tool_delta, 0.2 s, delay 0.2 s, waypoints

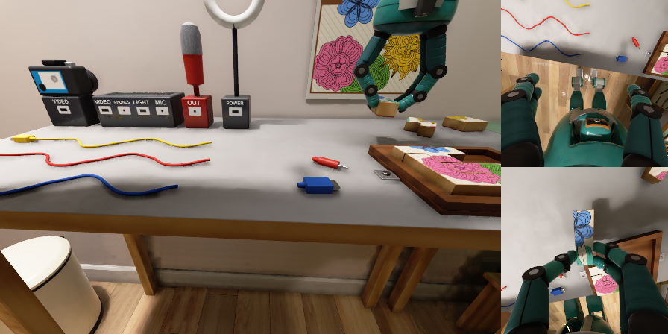R 216 47 333, 0 100 0, 96 0 -29, 20, tips 0 -18 145, 12 19 146, -12 18 146. L -67 -110 181, 0 100 0, 100 0 7, 126, tips 0 75 145, 12 -74 147, -12 -74 147. Base. Camera 910, 0 45 89, 100 0 0

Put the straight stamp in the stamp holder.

R495512500500499467485t500514494i500490496m500489496 L500500500 B500500500
